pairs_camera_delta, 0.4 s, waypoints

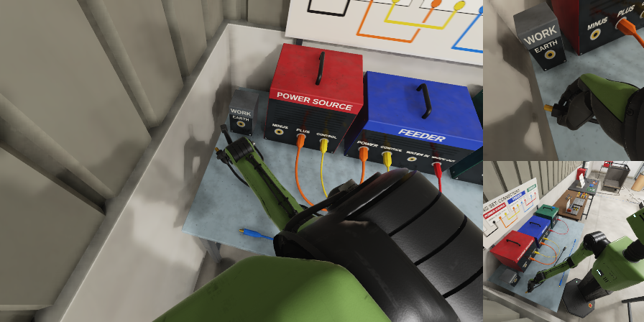R -69 -22 861, -67 21 71, 67 -22 71, 19, tips 11 30 124, 22 64 125, 5 65 126, -10 44 56. Base. Head -33 58. Camera 800, 0 -53 -85

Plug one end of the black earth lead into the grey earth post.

position x=+9 y=-11 z=+3 rotation rx=-5.5 ry=+3.9 rz=+15.1 grip=-17 thumb thumb_x=+5 thumb_y=+36 thumb_z=-17 index index_x=-1 index_y=-18 index_z=-7 middle middle_x=+0 middle_y=-22 middle_z=-11 ring ring_x=+0 ring_y=+0 ring_z=+0 | base forward=+0 left=+0 turn_left=+0.0
